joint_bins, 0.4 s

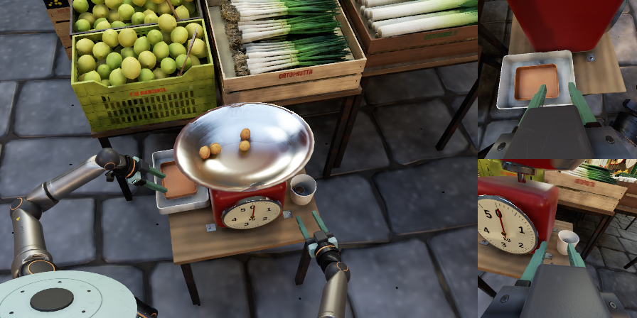R joints 105 42 -137 70 -145 -32 -118, 662 -206 724, 61 71 -34, 78 -63 8, 41. L joints 49 59 -39 103 81 -73 -13, 521 260 691, 42 -41 -81, -70 -72 0, 45. Torso joints 61. Camera 42 -389 1983, 45 32 -83, 56 -83 -1

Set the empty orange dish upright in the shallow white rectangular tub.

128 128 128 128 128 128 128 132 128 128 128 128 128 128 128 143 128
